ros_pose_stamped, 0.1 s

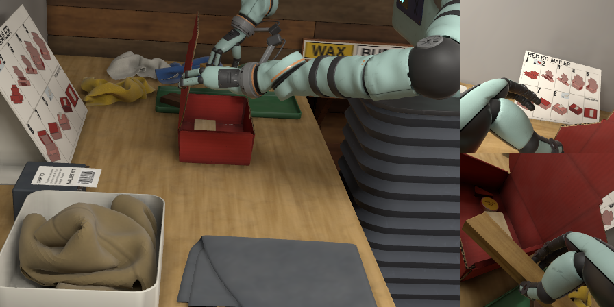R 453 -203 115, -1 0 -100, 88 47 0, 25, tips 13 21 104, 18 58 105, 3 58 105. L 522 175 218, 34 -82 -46, -94 -32 -12, 59, tips 13 -3 105, 18 -74 105, 3 -75 105. Base. Camera 569 1490 645, -8 -91 -40, -100 5 7
right_pose: {position: {x: 0.4526, y: -0.2035, z: 0.1155}, orientation: {x: -0.514, y: -0.858, z: 0.001, w: 0.003}}
right_gripper: {position: 0.0247}
right_thumb: {thumb_x: 0.0128, thumb_y: 0.0206, thumb_z: 0.1041}
right_index: {index_x: 0.0183, index_y: 0.0577, index_z: 0.1053}
right_middle: {middle_x: 0.0034, middle_y: 0.0581, middle_z: 0.1048}
left_pose: {position: {x: 0.5222, y: 0.1745, z: 0.2178}, orientation: {x: 0.676, y: -0.521, z: 0.451, w: 0.262}}
left_gripper: {position: 0.0585}
left_thumb: {thumb_x: 0.0128, thumb_y: -0.0035, thumb_z: 0.1045}
left_index: {index_x: 0.0178, index_y: -0.0744, index_z: 0.1052}
left_middle: {middle_x: 0.0032, middle_y: -0.0748, middle_z: 0.1050}
base: {forward: 0.0000, left: 0.0000, turn_left: 0.000}

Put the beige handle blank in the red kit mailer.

right_pose: {position: {x: 0.4484, y: -0.1755, z: 0.1151}, orientation: {x: -0.566, y: -0.825, z: 0.001, w: 0.003}}
right_gripper: {position: 0.0101}
right_thumb: {thumb_x: 0.0139, thumb_y: 0.0379, thumb_z: 0.0990}
right_index: {index_x: 0.0176, index_y: 0.0458, index_z: 0.1021}
right_middle: {middle_x: 0.0036, middle_y: 0.0523, middle_z: 0.1028}
left_pose: {position: {x: 0.5222, y: 0.1744, z: 0.2178}, orientation: {x: 0.676, y: -0.521, z: 0.451, w: 0.261}}
left_gripper: {position: 0.0587}
left_thumb: {thumb_x: 0.0128, thumb_y: -0.0033, thumb_z: 0.1045}
left_middle: {middle_x: 0.0032, middle_y: -0.0749, middle_z: 0.1049}
